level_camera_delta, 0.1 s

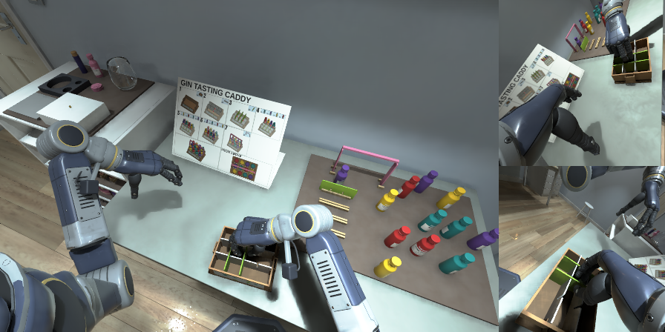R -11 639 220, -14 99 -5, -97 -13 22, 14, tips 15 32 124, 23 61 125, 6 62 125, -10 40 66, -21 39 59. L -249 528 352, 0 100 0, -92 0 -39, 96, tips 15 12 123, 21 -106 124, 4 -106 125, -13 -107 122, -28 -104 102. Base. Camera 710, 0 78 63, 100 0 0

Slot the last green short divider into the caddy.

R501474500500500500501t500499500i500501500m500500500r500500500l500500500 L500500500 B500500500
